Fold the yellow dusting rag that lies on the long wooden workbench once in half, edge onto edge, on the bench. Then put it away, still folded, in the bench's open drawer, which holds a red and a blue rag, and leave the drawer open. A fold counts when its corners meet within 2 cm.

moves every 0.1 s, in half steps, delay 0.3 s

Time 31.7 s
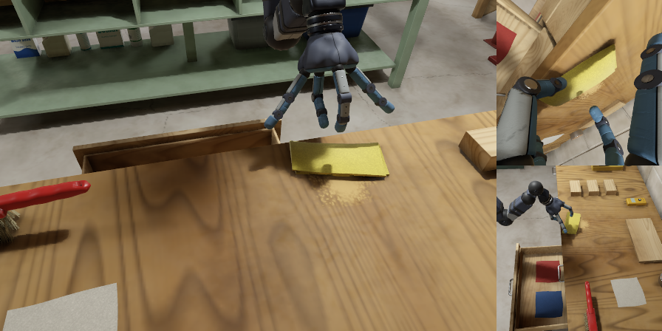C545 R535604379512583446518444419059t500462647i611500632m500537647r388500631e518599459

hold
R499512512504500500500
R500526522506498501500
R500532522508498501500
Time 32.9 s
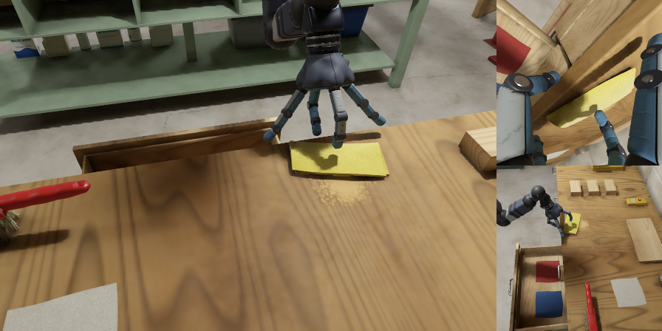C545 R535615383510589456520455413081t500451647i611500632m500548647r388500631e517600462

hold
hold
hold
R498504502t500501500i504500497m500499500r498500498
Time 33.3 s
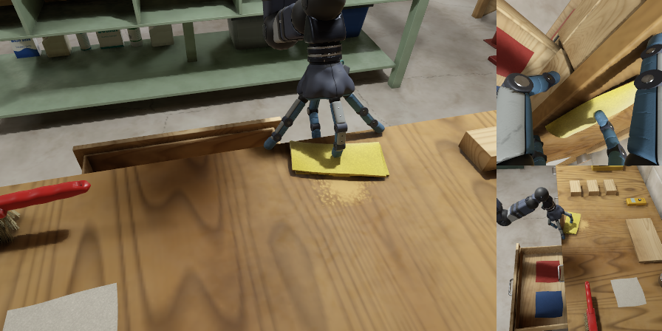C545 R535619382509591460520459411082t500451647i611500632m500549646r388500631e517600461

R499506506500500500500t500506499i503500498m500492499r499500499
R499504508t500502500i503500497m500499500r498500498
R497502508500500500500t500504500m500500501
R497502510498500500500t500504499i501500499m500493499
R497502510t500512497i499500500m500480496r501500500
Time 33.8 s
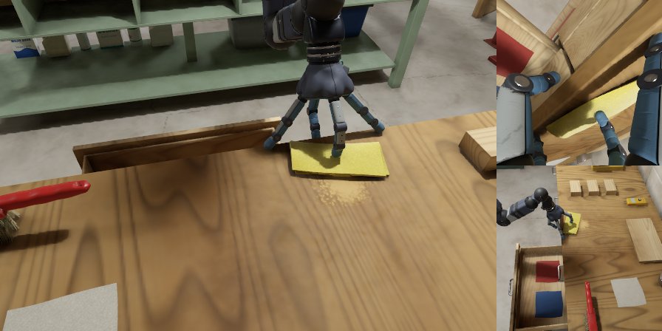C545 R535619383509591459520458412082t500453647i613500631m500550646r388500632e517600462

R499502508500500500500t500502500i503500497m500497500r497500497
R499502508500500500500t500502501m500500501
R499504510498500498500t500502501i504500496m500494500r495500496
R499502508496500498500t500512497i501500499m500480496r499500499
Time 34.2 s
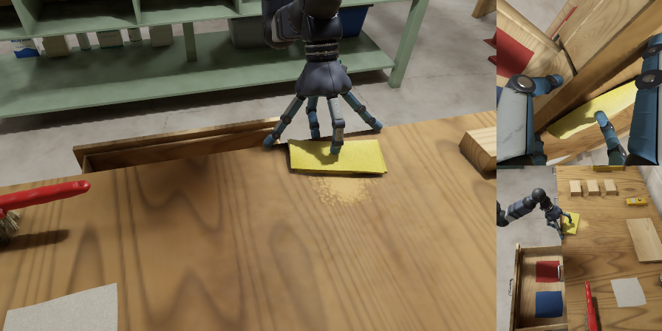C545 R535619384509590458520457412073t500459646i611500632m500548646r389500632e517601464

R499502508496500500500t500520493i498500501m500466490r502500502
R497502508496500500500t500521492i495500504m500464487r507500505
R497504510496500498500t500519492i495500504m500467486r507500505
R497506512496500498500t500512496i495500504m500477491r507500505
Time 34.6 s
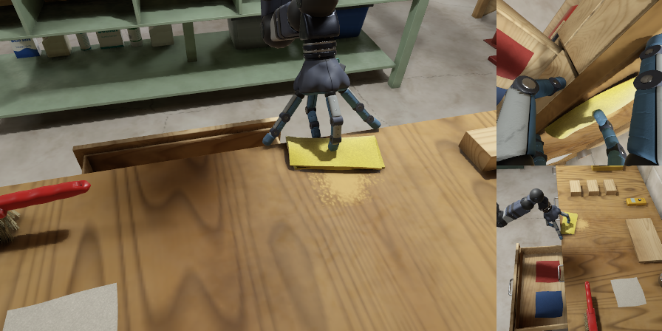C545 R534619386510589455520454413063t500465646i610500633m500543646r389500632e516602467

R497508512498500500500t500506500m500488498r507500504
R497508512498500500500t500501503m500495502r507500504
R497510512496500498500t500499503m500497502r506500504
R497510512494500499500t500500502m500497502r504500502
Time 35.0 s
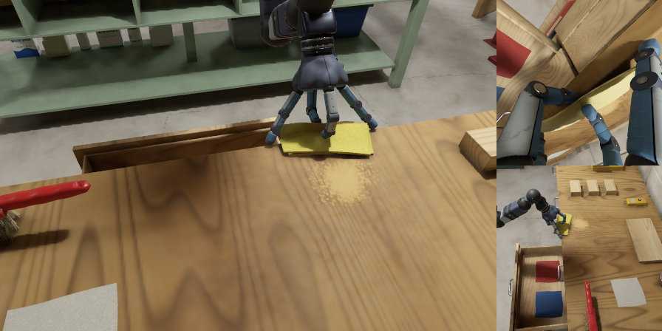C545 R534618387511586451519450416011t500487637i604500638m500514636r396500638e515603471

R497510512492500499500t500499502i502500498m500500503r499500499
R497510512492500499500t500496502i506500495m500502504r490500493
R497510512492500499500t500489504i512500490m500506505r487500491
R497510510492500499500t500492504i511500492m500503504r487500491
